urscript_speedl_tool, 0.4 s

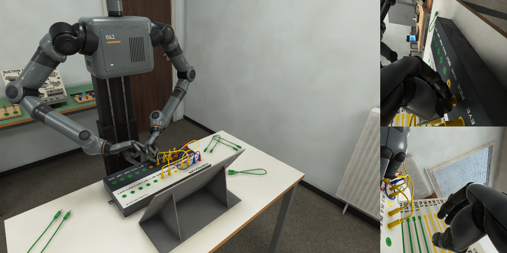R -196 589 802, 70 65 -29, 71 -61 35, 25, tips 17 26 124, 25 67 125, 6 67 125, -13 40 67. L -158 685 941, 45 76 -46, 69 3 73, 2, tips 16 -37 123, 24 -52 123, 6 -58 124, -13 -42 57. Base. Camera 763, 1 46 89, 100 -2 0

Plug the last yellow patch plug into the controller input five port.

speedl(in_tool([0.000, 0.000, 0.000, 0.00, 0.00, 0.00]), a=5) # right
rq_move(189) # right
set_thumb([0.000, 0.000, 0.000]) # right
set_index([0.000, 0.000, 0.000]) # right
set_middle([0.000, 0.000, 0.000]) # right
set_ring([0.000, 0.000, 0.000]) # right
speedl(in_tool([-0.004, 0.002, 0.000, 0.00, 0.00, 0.00]), a=5) # left
rq_move(255) # left
set_thumb([-0.007, 0.047, 0.020]) # left
set_index([0.002, -0.018, 0.007]) # left
set_middle([0.000, -0.029, 0.015]) # left
set_ring([0.000, -0.003, 0.000]) # left
set_base([0.000, 0.000, 0.000])
